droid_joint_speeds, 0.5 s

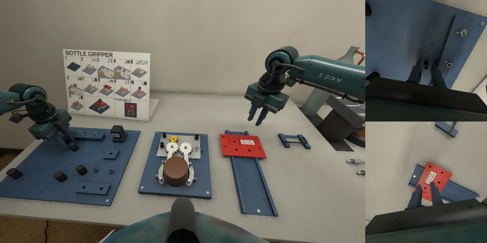R joints 95 49 -92 92 -87 92 -82, 502 -261 937, 0 0 -100, -82 -58 0, 22. L joints 101 67 -117 84 -84 74 -79, 472 447 850, 0 0 -100, 100 -8 0, 26. Torso joints 344. Base. Head 0 42. Camera 113 0 1279, 74 0 -67, 0 -100 0

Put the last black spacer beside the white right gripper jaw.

[0.00, 0.00, 0.00, 0.00, 0.00, 0.00, 0.00, 0.80, 0.00, 0.00, 0.00, 0.00, 0.00, 0.00, 0.02, 1.00, 0.000, 0.000, 0.000, 0.000, 0.00, 0.00]
